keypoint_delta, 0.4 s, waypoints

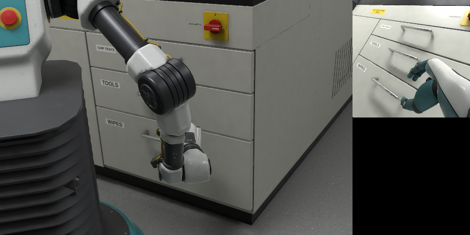R -35 645 1269, -21 55 81, 4 -82 57, 47, tips 15 16 125, 24 78 125, 7 79 125, -10 40 66, -22 39 60. Camera 1030, -2 41 91, 100 6 0

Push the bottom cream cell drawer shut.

R498499498500499500500499500t500500500i500500500m500500500r500500500l500500500
